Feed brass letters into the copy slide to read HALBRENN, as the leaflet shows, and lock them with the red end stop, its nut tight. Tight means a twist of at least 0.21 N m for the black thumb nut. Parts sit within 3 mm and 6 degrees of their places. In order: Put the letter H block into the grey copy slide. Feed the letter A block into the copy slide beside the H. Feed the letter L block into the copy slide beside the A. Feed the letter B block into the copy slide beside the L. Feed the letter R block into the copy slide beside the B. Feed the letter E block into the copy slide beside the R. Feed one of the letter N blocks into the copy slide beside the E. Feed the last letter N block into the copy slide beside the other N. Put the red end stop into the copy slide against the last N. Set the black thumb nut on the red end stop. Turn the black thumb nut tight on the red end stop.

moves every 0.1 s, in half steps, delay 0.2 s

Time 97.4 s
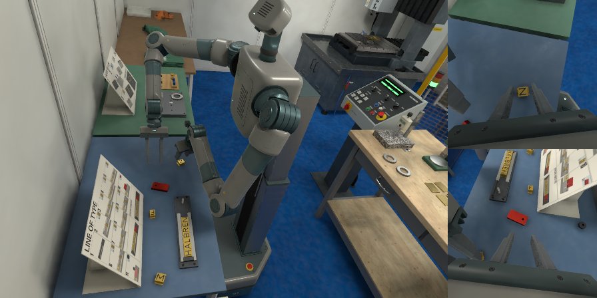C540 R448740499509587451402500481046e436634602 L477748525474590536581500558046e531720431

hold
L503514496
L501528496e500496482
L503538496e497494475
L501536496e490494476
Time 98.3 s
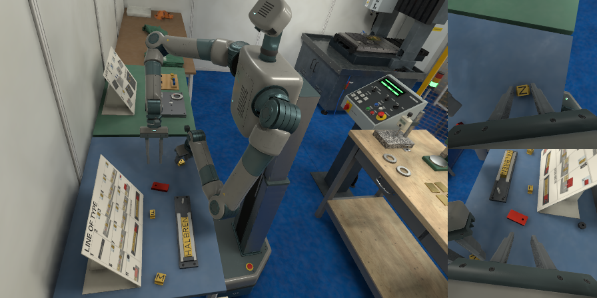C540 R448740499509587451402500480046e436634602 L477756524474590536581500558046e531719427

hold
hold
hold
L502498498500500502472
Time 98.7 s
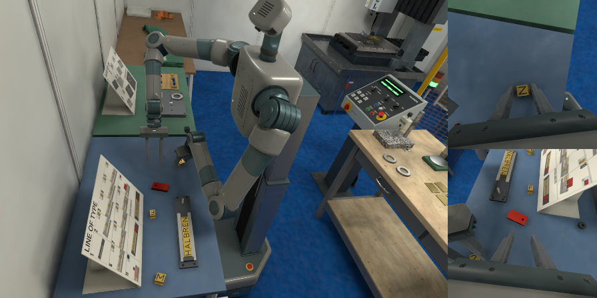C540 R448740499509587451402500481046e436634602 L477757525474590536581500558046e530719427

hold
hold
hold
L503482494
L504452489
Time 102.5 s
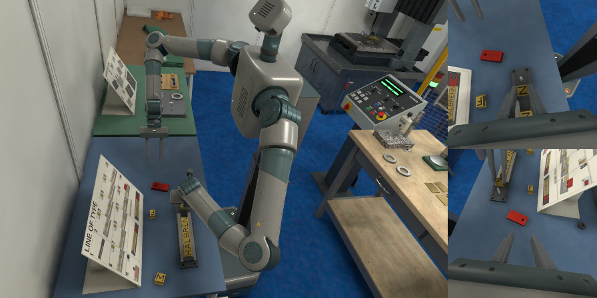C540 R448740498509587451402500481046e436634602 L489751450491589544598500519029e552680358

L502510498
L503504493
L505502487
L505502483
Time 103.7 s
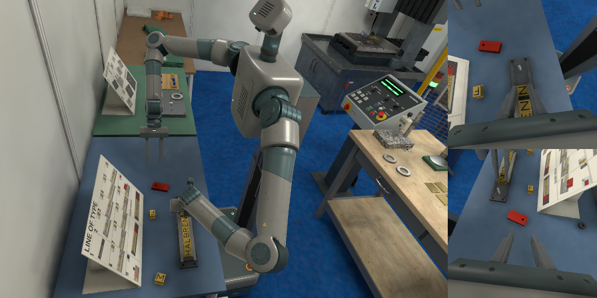C540 R448740498509587451402500481046e436634602 L490754441491589544598500519029e557675354

hold
hold
L502500498500500500517
hold
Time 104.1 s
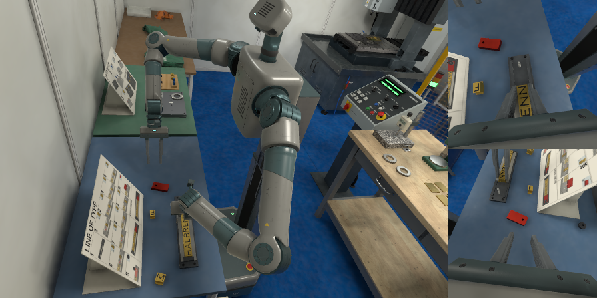C540 R448740498509587451402500481046e436634602 L491754439491589544598500519029e557674353

hold
hold
L502498502
hold
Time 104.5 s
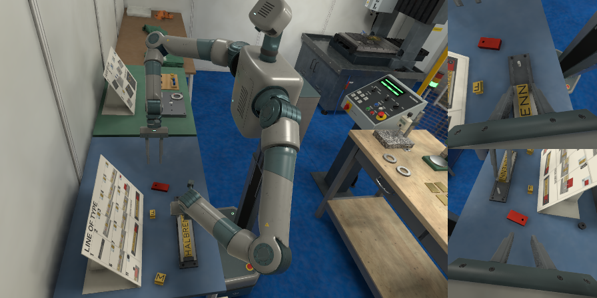C540 R448740498509587451402500480046e436634602 L491754439491589544598500519046e557674353

hold
L497472507500494500500
L489448516500488500500
L476444530500476500500
L467462543498464500510
L461482552500456500500
L459494553500454500500
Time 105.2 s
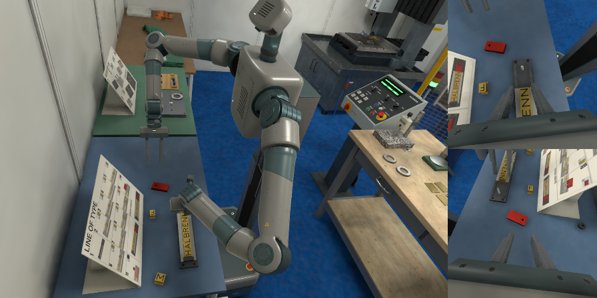C540 R448740498509587451402500481046e436634602 L488747442487589543596500528046e556675354

L457500553500454500500e474566552
L459504551500456500500
L459504551498454500500
L459502551500454502500
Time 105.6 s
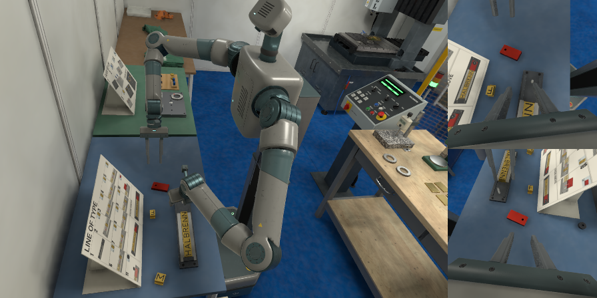C540 R448740498509587451402500481046e436634602 L481746451477589538585499553056e552686363

L459502551500454502500
L460502549500454502500
L460502549498454500500
L460504549498454500500
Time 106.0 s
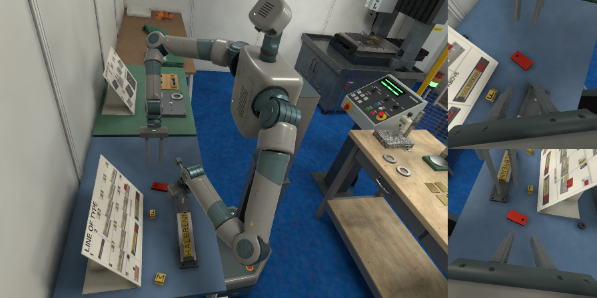C540 R448740498509587451402500480046e436634602 L473747460467589530567500574056e548699376

L460504549498454500500e465558597
L462504550500456500500e450538580
L466500546500460500500e404494532
L470500541500464500500e366454496
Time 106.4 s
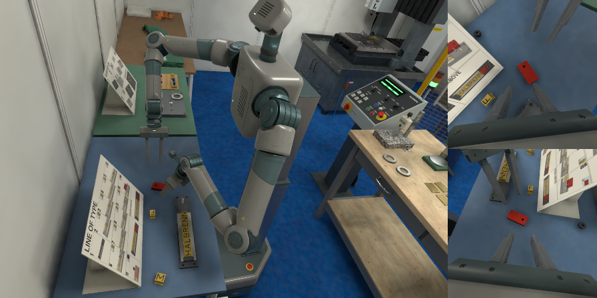C540 R448740498509587451402500481046e436634602 L466748468461590520544500590056e542709392

L471502533498466500500e350432485
L473504532500464500500e364440506
L476504530500466500500e391456524
L486500520e435476522
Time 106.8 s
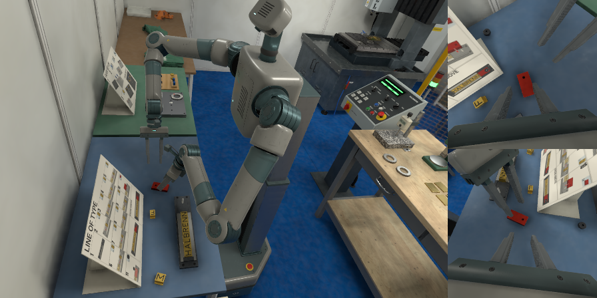C540 R448740498509587451402500481046e436634602 L460748475457590510523500597056e519701393

L494498511e469488512
L502498500500498498500
hold
hold
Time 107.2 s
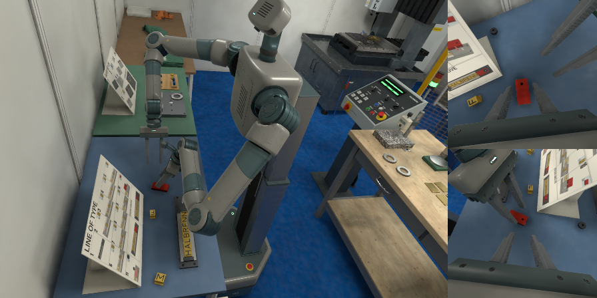C540 R448740499509587451402500480046e436634602 L457749479456590504510500599056e511698395

L500514498e495494495
L498528498e490486490
L501538496e482480486
L501538496e478476488
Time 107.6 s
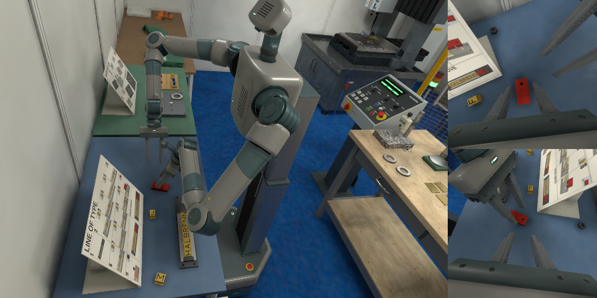C540 R448740498509587451402500481046e436634602 L457750479457590504510500599056e510697395

L502530498e480480490
L500518498e483484493
L502508498e491490496
L502502498e494494497
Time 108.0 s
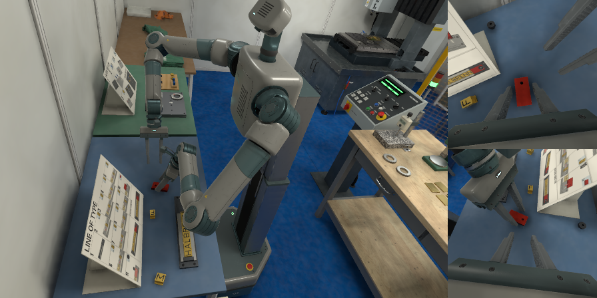C540 R448740498509587451402500481046e436634602 L457756478457590504510500599056e507694393

Le498496498
hold
hold
L502498500500500500472
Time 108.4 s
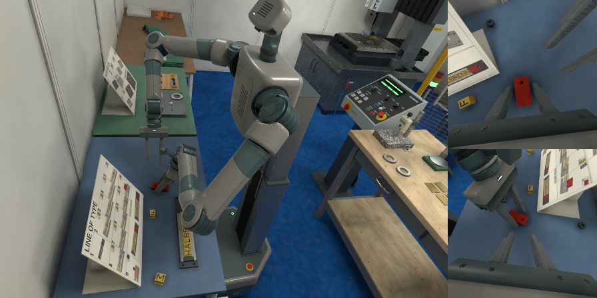C540 R448740498509587451402500481046e436634602 L457757478457590504510500599056e507693393

hold
L502498500
hold
L504482499502502500500
L509454496502508500500
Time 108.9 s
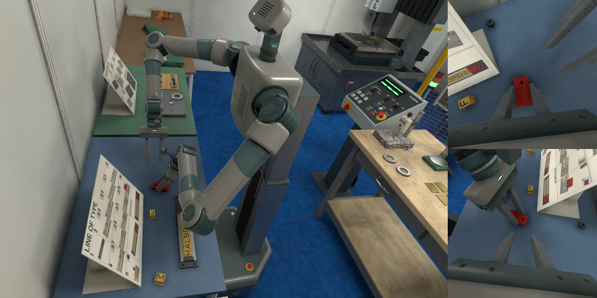C540 R448740498509587451402500481046e436634602 L457757478457590504510500599039e507694393

L517436487500518502500
L527438479500530502500
L534454472500540500500
L539472469500544498500e511440423
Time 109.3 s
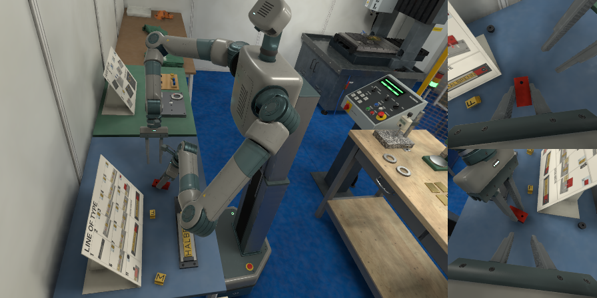C540 R448740499509587451402500480046e436634602 L459749477457590509519500598039e506689388

L541482467500546500500e515438425
L541488469500546500500
L543492470500548500500
L541492469500548498500
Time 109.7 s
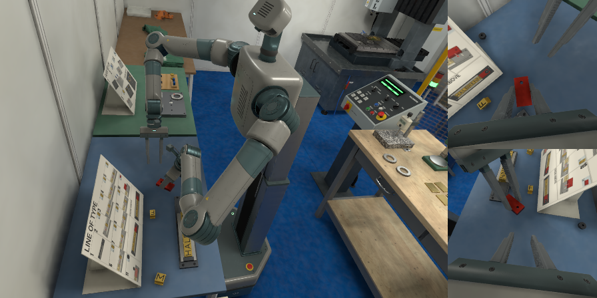C540 R448740498509587451402500480046e436634602 L466745471461590520545500589039e509679375

L541492467500546500500
L543494468500546498500
L543494468500546500500
L543494468500546500500e517434452
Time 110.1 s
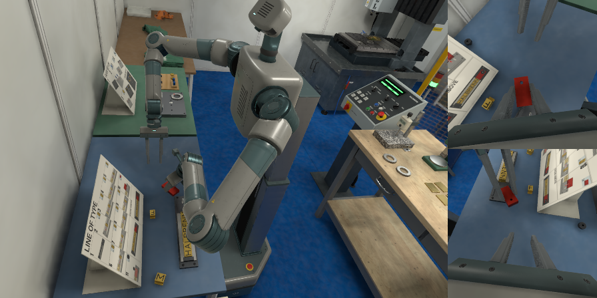C540 R448740498509587451402500480046e436634602 L473744466468590530568500573039e514670364

L543494468500546500500
L543492468500548500500
L543494468500548498500
L543496468500546498500
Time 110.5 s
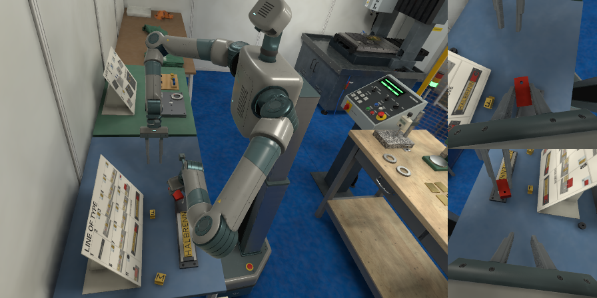C540 R448740498509587451402500481046e436634602 L480743460477590538586500551039e518659356

L539502469500544498500
L536508472500538500500e497454485
L527510479500528500500
L516506489500516500500
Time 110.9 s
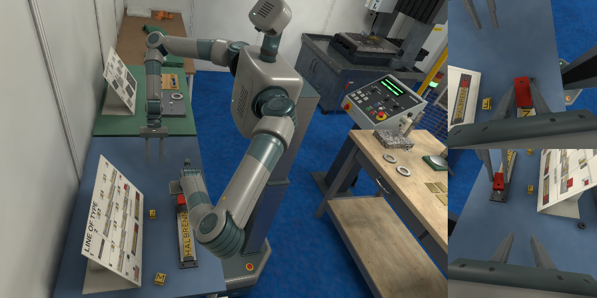C540 R448740498509587451402500481046e436634602 L486744454489590543597500526039e519650352

L507502495
hold
hold
hold
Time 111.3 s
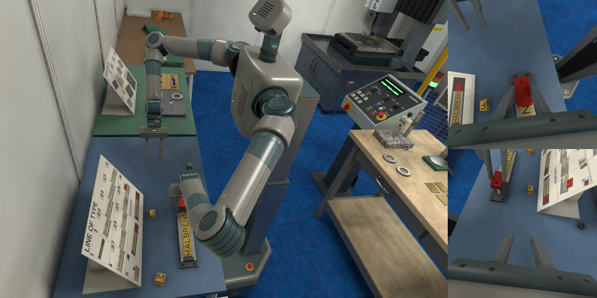C540 R448740498509587451402500480046e436634602 L488745453492590543598500519039e519647351

L504500503
L503506505
L503510505
L501510504
L502508502
L502510500
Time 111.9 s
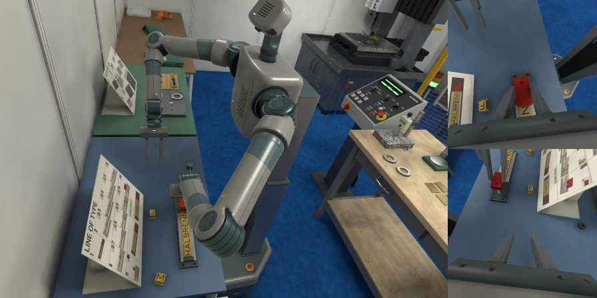C540 R448740498509587451402500481046e436634602 L488746453492590543598499519039e518649352

L502512500
L502512500
L502512500
L502512502
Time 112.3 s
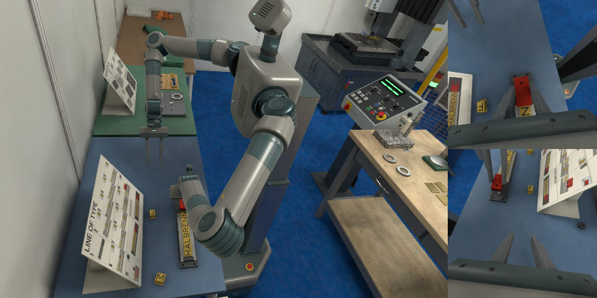C540 R448740498509587451402500481046e436634602 L488748453492590543598500519039e518650352

L502512502
L502512502
L502512502
L502512502
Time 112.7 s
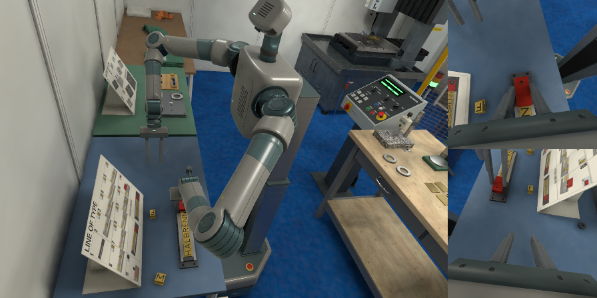C540 R448740498509587451402500481046e436634602 L488751453492590543598500519039e518652353

L502512502
L502512502
L504510503
L502508502
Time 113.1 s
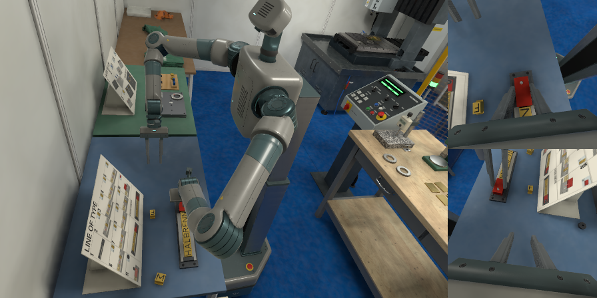C540 R448740498509587451402500481046e436634602 L488753453492590543598499519039e518653354

L502506502
L502504502
L502498502
hold
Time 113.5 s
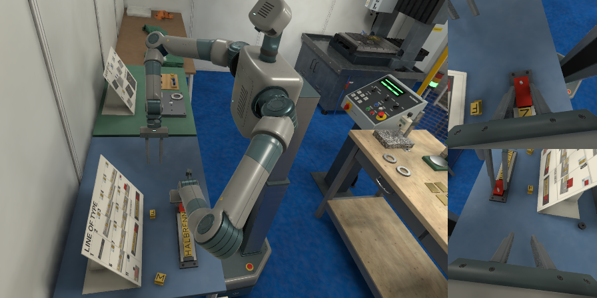C540 R448740498509587451402500480046e436634602 L488755453492590543598500519039e518654354

hold
hold
hold
hold
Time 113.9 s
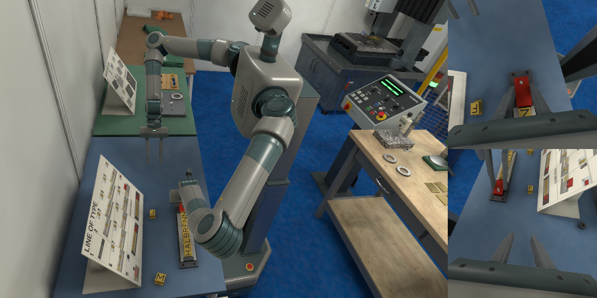C540 R448740498509587451402500480046e436634602 L488755453492590543598500519039e518654354

L502498502500500500515
hold
hold
hold
hold
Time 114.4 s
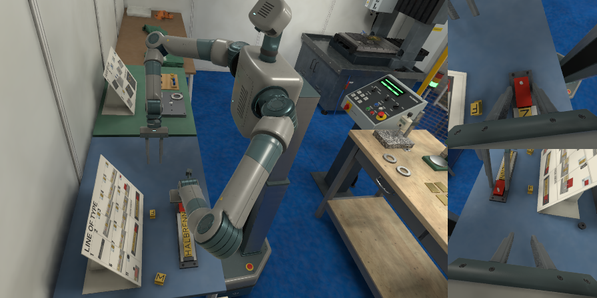C540 R448740498509587451402500481046e436634602 L488755454492590543598499519054e518654354

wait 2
R473502482e494506480 L505472495
R443508460500498500500e484506456 L509446487
R412512440e475502430 L522432461504500501500
R399514431498498500500e472498415 L537440436506500501500
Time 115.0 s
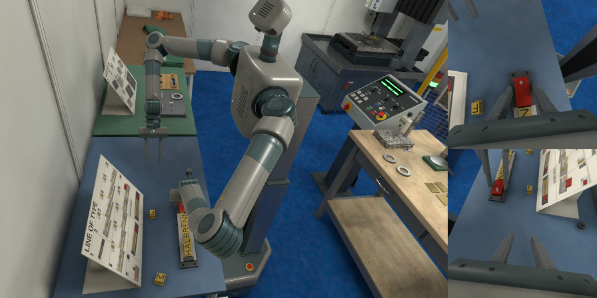C540 R444740496510587451402500480046e435635599 L489751453492590543598500519054e519651352

R392514428498498502500 L550456412508500502500
R392514426498498502500 L555468405507500503500
R394514428498498502500 L554476411508500502500e622448459
R391514430498498502500 L547482424506500501500
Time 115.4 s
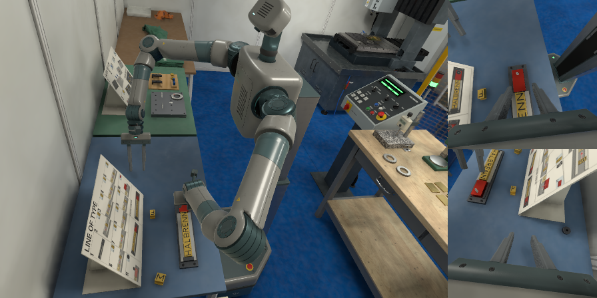C540 R425744483511586451402500478046e431636585 L495742439491588546598500519054e536640343

R391516432498498502500 L530488451504500501500
R391518432498498502500
R397518435498498500500
R408516441
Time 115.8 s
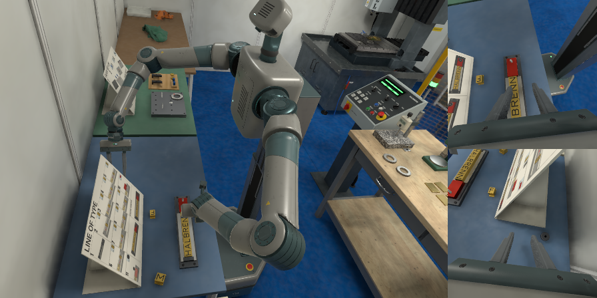C540 R406746471512586450403500476046e431646571 L502740429490587549598501519054e551634339

R438508461
hold
hold
R501498504
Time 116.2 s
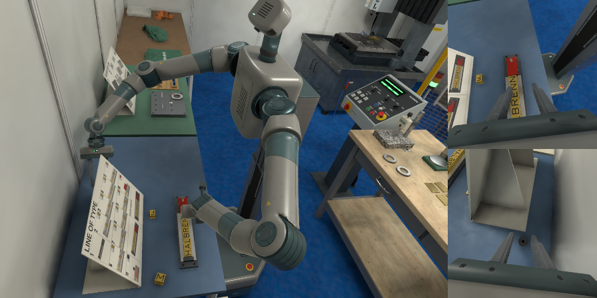C540 R394748462513585449403501476046e432653557 L501740428490587549598500519054e551634339

R501498504500500502500
hold
hold
hold
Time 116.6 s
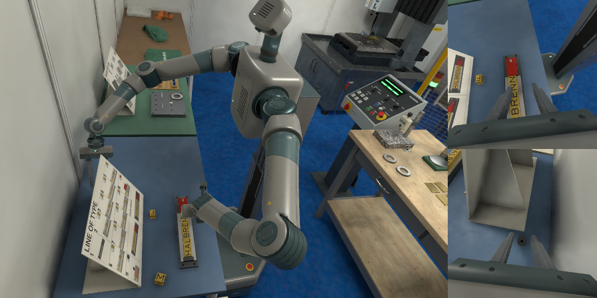C540 R394748462513585449403500476046e432653557 L502740429490587549598500519054e551634339

hold
L502498502
R503496507
hold
hold
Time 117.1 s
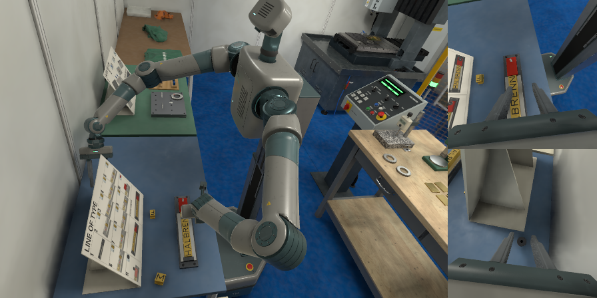C540 R394748462512585449403500476046e432653558 L502740428490587549598500519054e551634339

L502498502
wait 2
R502514500
R500530500
R500542500
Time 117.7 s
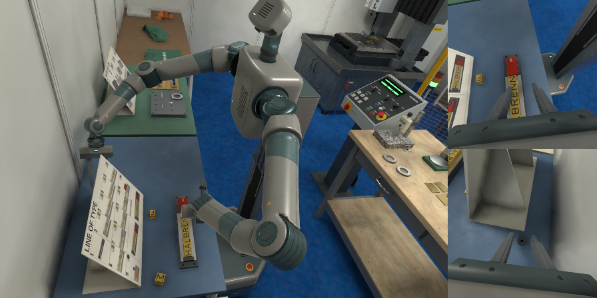C540 R394748463512585449403500476046e432653558 L502740428490587549598500519054e551634339

R500542502
R502532502
R502520502
R502510502
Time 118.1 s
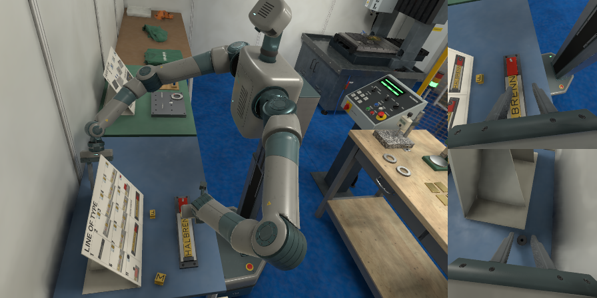C540 R393755462513585449403500476046e435659554 L501740428490587549598500519054e551634339

hold
hold
hold
R502496502500500500469
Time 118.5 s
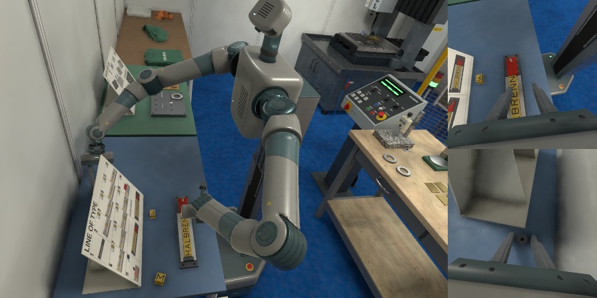C540 R393758462513585449403500476046e435660553 L502740428490587549598500519054e551634339

hold
hold
hold
R505480505
R509450508
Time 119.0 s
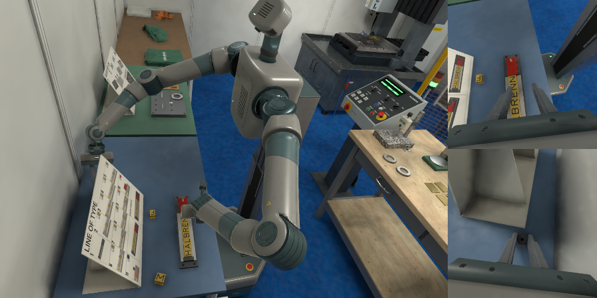C540 R393758462513585450403500476029e435660553 L502740428490587549598500519054e551634339

R523420519502500500500
R546406534506500501500e468406569
R572406549510500502500
R590416562512498502500
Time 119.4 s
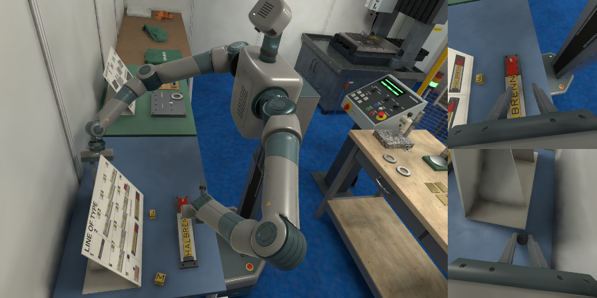C540 R395749464512586450403499476029e431650561 L501740428490587549598500519054e551634339

R599426568512498500500
R602430571512498500500
R603432569512500500500
R605434569512500500500e501406545
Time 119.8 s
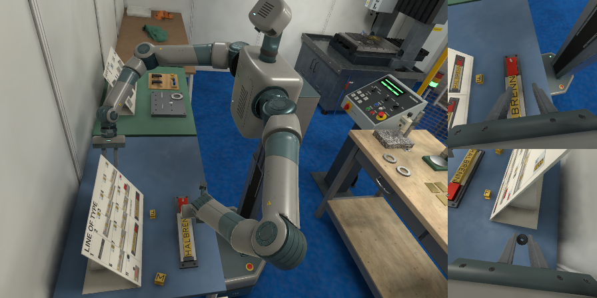C540 R410735474510589456403499476029e428630575 L502740428490587549598500519054e551634339

R607438568512500500500e505412538 Le494500501
R612444565510498500500
R608472539504498499500
R598514497496498497500
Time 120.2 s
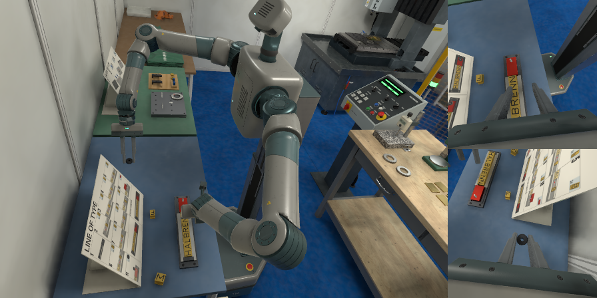C540 R427724485508592462403499476029e429614583 L502740428490587549598500519054e551634339

R594548459489500496500
R596560437487500495500
R601554430487500495500
R608546429488500498500e501598445
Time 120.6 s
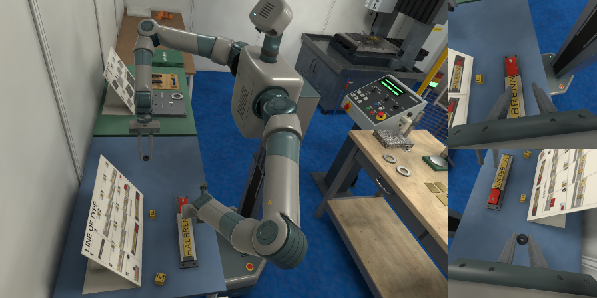C540 R444726484510591460403500476029e429621581 L502740429490587549598500519054e551634339

R613540432490500498500e507604444
R615538433492500498500e511606441
R615536433492500498500e518608440
R613536434492500498500e525608436
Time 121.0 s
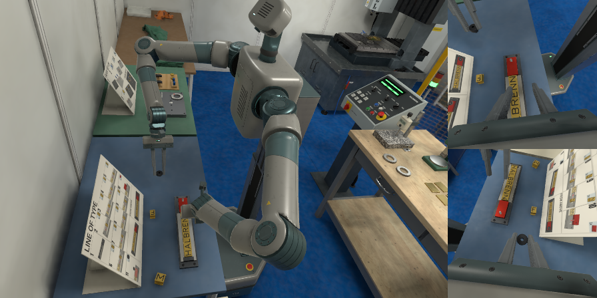C540 R463735471511588455403500476029e429639572 L502740428490587549598500519054e551634339

R604538439492500498500e530604441
R589542450492500498500e533592447
R564536464e528570463
R536522483
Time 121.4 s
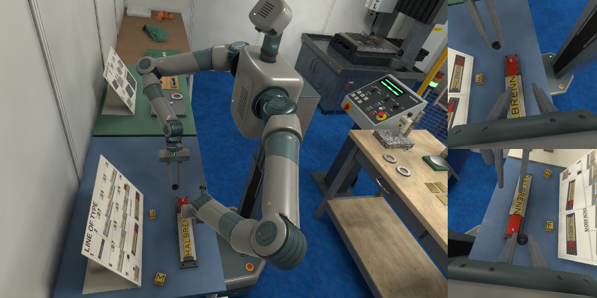C540 R482742460513586451403500475029e434657561 L502740428490587549598500519054e550634339

hold
hold
hold
hold
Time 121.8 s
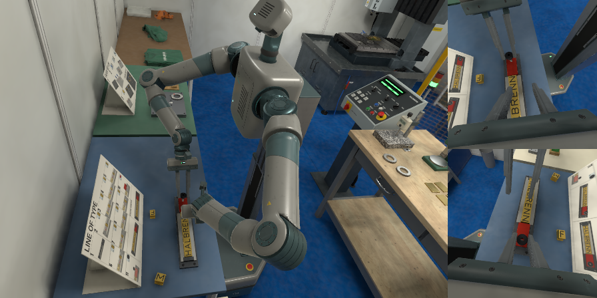C540 R488746456513585449403500475029e436663558 L502740428490587549598500519054e550634339

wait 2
R502502500
R502506500
R502508500
R502510502
